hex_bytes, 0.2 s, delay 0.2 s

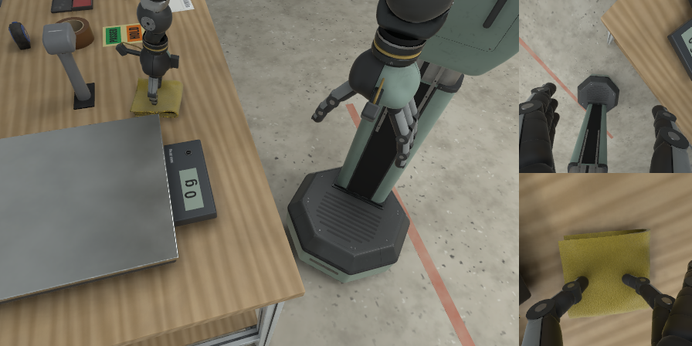R -266 644 735, -20 98 4, 1 -4 100, 46, tips 0 -33 145, 23 103 129, 0 31 146, -23 103 129. L 181 399 372, 0 100 0, -87 0 49, 126, tips 0 76 145, 23 -74 147, 0 -74 147, -23 -74 147. Camera 1566, 3 81 58, 100 -4 0

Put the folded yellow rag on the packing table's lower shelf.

7F1800839804840815A3C800800800800800800800800800800800800800800800800800800000800800800800800800800800800800800800
